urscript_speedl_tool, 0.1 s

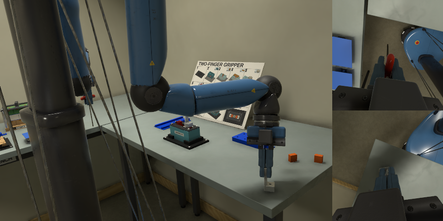R 226 388 680, -13 94 -32, -93 0 38, 6. L -393 279 1284, 0 100 0, 61 0 -79, 16. Base. Camera 1238, -3 27 96, 99 10 0

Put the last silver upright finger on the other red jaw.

speedl(in_tool([0.011, 0.010, -0.040, 0.00, 0.00, 0.00]), a=5) # right
rq_move(255) # right
speedl(in_tool([0.000, 0.000, 0.000, 0.00, 0.00, 0.00]), a=5) # left
rq_move(231) # left
set_base([0.000, 0.000, 0.00])
